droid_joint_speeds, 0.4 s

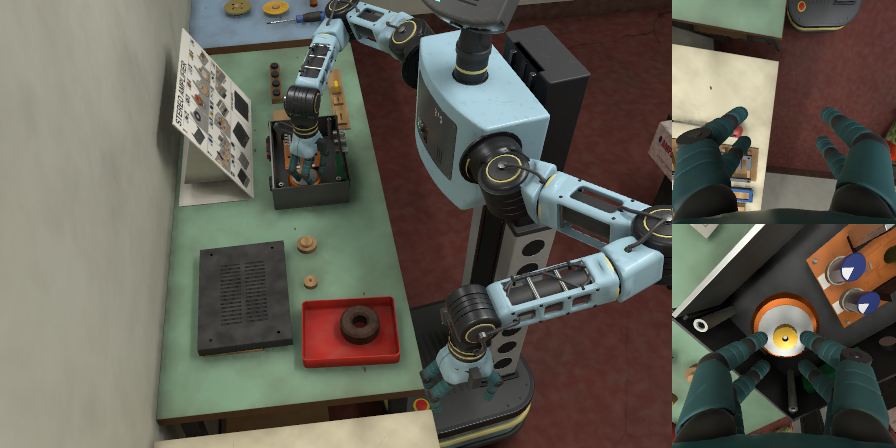R joints 54 74 -74 134 71 -84 -165, 333 -247 892, 0 0 -100, -72 -70 0, 33, tips 18 -25 131, 19 24 131, -19 24 131, -19 -24 131. L joints 69 126 -74 129 98 -81 3, 246 480 1001, 0 0 -100, -100 2 0, 76, tips 19 46 131, 19 -46 131, -19 -46 131, -19 46 132. Torso joints 720. Base. Camera 561 986 2030, -16 -67 -73, -96 27 -4

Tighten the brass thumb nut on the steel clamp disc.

[-0.01, 0.00, 0.00, -0.01, -0.01, 0.01, 0.06, 0.93, -0.001, 0.002, 0.000, 0.000, -0.003, 0.000, 0.000, -0.003, 0.000, 0.000, 0.001, 0.000, 0.00, 0.00, 0.00, 0.00, 0.00, 0.00, 0.00, 0.33, 0.000, 0.000, 0.000, 0.000, 0.000, 0.000, 0.000, 0.000, 0.000, 0.000, 0.000, 0.000, 0.000, 0.000, 0.000, 0.000]
